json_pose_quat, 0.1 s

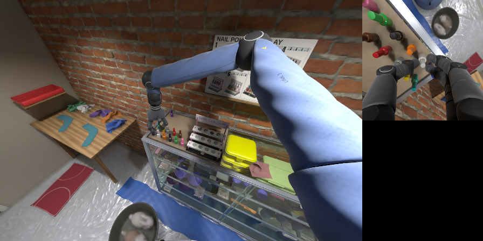R 730 156 1184, -2 4 -100, -34 94 5, 15, tips 0 -19 176, 15 18 178, -15 18 178. Base. Head 0 40. Camera 144 -2 1769, 76 0 -65, 0 -100 0
{"arm": {"position": [0.730, 0.156, 1.184], "rotation": [0.005, 0.173, -0.985, -0.024], "gripper": 0.015, "thumb": [0.000, -0.019, 0.176], "index": [0.015, 0.018, 0.178], "middle": [-0.015, 0.018, 0.178]}, "base": [0.000, 0.000, 0.000], "head": [-0.001, 0.701]}

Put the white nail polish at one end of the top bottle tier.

{"arm": {"position": [0.731, 0.156, 1.176], "rotation": [0.001, 0.177, -0.984, -0.024], "index": [0.015, 0.019, 0.178], "middle": [-0.015, 0.019, 0.178]}, "head": [0.002, 0.701]}
